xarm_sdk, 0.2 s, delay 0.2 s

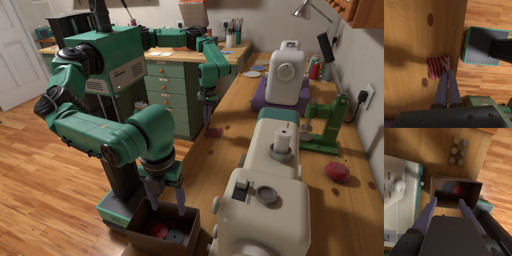R 514 -427 898, 0 0 -100, -99 -14 0, 56. L 435 68 819, -3 -1 -100, -98 -19 3, 3. Camera 715 -684 1330, -36 75 -56, 92 39 -7
right.set_servo_cartesian([514.0, -427.2, 898.0, 179.8, 0.2, -82.1])
right.set_gripper_position(593)
left.set_servo_cartesian([435.1, 68.4, 819.0, 178.2, 0.0, -79.2])
left.set_gripper_position(29)

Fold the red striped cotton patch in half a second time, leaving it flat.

right.set_servo_cartesian([514.0, -427.3, 898.0, 179.9, 0.1, -82.1])
left.set_servo_cartesian([413.6, 63.9, 814.9, 190.0, -0.1, -79.1])
left.set_gripper_position(0)
